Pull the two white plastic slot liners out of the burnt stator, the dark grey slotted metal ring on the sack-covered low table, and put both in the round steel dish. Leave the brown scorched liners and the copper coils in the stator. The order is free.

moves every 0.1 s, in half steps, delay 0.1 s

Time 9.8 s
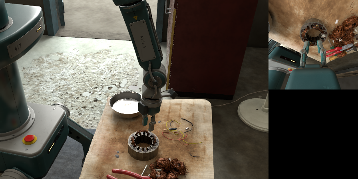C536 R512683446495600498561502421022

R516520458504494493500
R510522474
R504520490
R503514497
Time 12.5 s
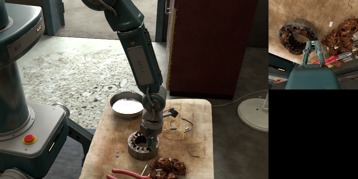C536 R515696438500600499564499423009

R501504501
hold
R501502501
R501488501
R501468499
R501448499
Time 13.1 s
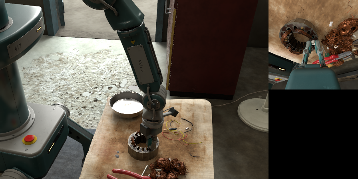C536 R515694438500600499564499423009

R500436506
R492432530496502507500
R483438558492506515500
R477466579490508518500
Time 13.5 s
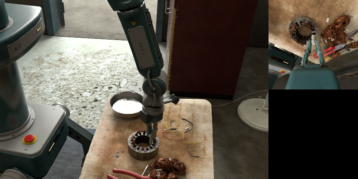C536 R514681440499600498564499423009

R474492592490508518500
R470504597491508516500
R469506601491508516500
R469506601490508518500
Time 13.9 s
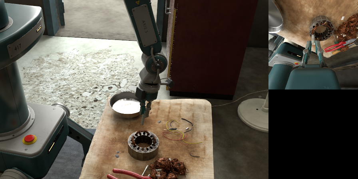C536 R508676459486599490559500419009

R469506601490508518500
R469508601491508516500
R469510598491508516500
R472518585492508515500
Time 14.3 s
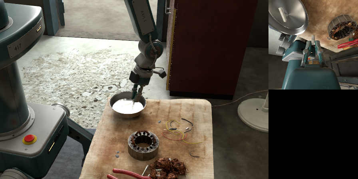C536 R500677481474595484554500416009

R480528568492506512500
R488532540496504507500
R495530517
R500518506
